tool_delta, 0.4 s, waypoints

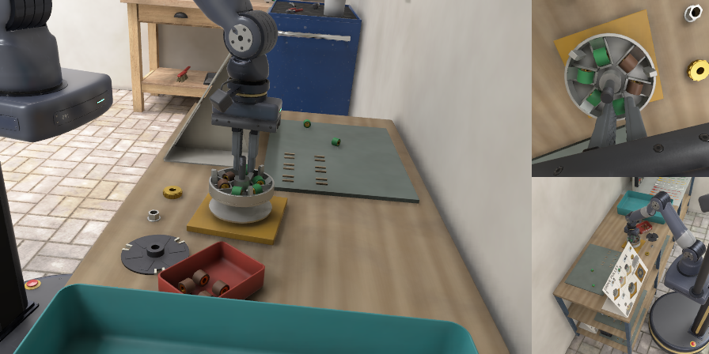R -15 351 771, 0 100 0, -98 0 19, 14. Base. Camera 445, 3 44 90, 100 -7 0

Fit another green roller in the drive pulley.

R500498507500500500486
